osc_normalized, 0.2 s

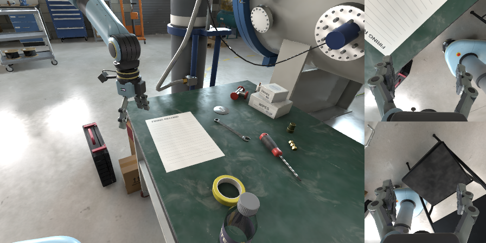R 629 -241 829, 0 0 -100, 0 -100 0, 104. L 321 485 857, -2 0 -100, 0 -100 0, 104. Camera 652 45 1222, -27 77 -58, 94 35 3

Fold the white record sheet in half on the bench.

[0.000, -0.001, 0.000, 0.000, 0.000, 0.000, -1.00, 0.022, 0.036, -0.008, 0.015, -0.012, 0.042, -1.00]
